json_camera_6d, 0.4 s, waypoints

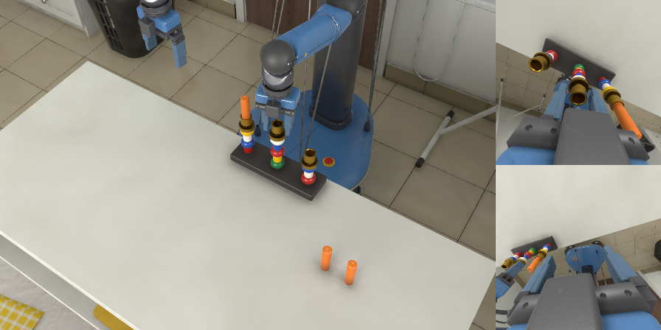R -197 -272 1369, 4 62 78, -74 -50 44, 94. L 74 -96 1400, 4 61 79, -95 -23 23, 45. Camera 1217, -4 -62 -78
{"right": {"position": [-0.197, -0.272, 1.369], "rotation": [-0.667, 0.599, -0.442, -0.744, -0.503, 0.440], "gripper": 0.094}, "left": {"position": [0.074, -0.096, 1.400], "rotation": [-0.320, 0.757, -0.569, -0.946, -0.229, 0.228], "gripper": 0.045}}

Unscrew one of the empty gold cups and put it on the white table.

{"right": {"position": [-0.197, -0.272, 1.369], "rotation": [-0.667, 0.599, -0.443, -0.744, -0.503, 0.440], "gripper": 0.094}, "left": {"position": [0.073, -0.096, 1.400], "rotation": [-0.732, 0.559, -0.389, -0.679, -0.558, 0.477], "gripper": 0.045}}
